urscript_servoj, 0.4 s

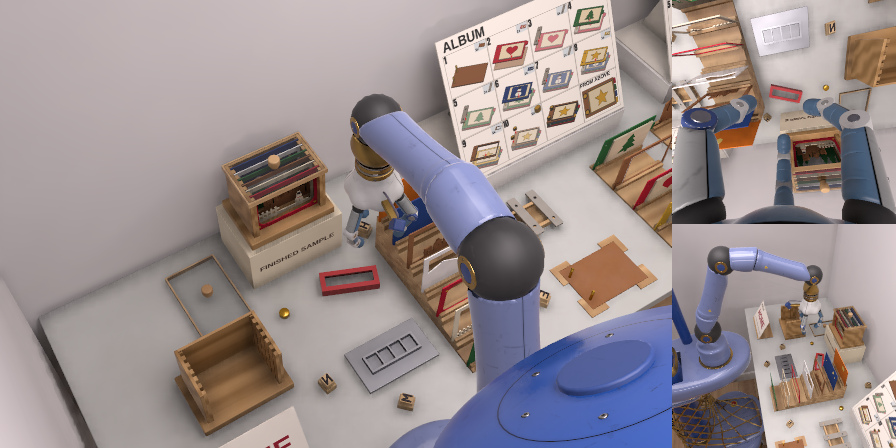R joints 16 14 1 96 0 70 -57, 479 -112 281, 0 0 -100, 74 67 0, 57, tips 0 -43 147, 29 17 147, -29 17 147. Torso joints 530. Base. Camera -142 461 1424, 47 -37 -80, -63 -78 0
servoj([0.2777, 0.2456, 0.0191, 1.6718, -0.0031, 1.2244, -0.9963])
rq_move(152)
set_thumb([0.000, -0.043, 0.147])
set_index([0.029, 0.017, 0.147])
set_middle([-0.029, 0.017, 0.147])
set_torso([0.530])
set_base([0.000, 0.000, 0.0000])

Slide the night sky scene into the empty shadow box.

servoj([0.3309, 0.3437, -0.0543, 1.5461, 0.0225, 1.2496, -0.8429])
rq_move(215)
set_thumb([0.000, -0.022, 0.143])
set_index([0.007, 0.005, 0.139])
set_middle([-0.007, 0.005, 0.139])
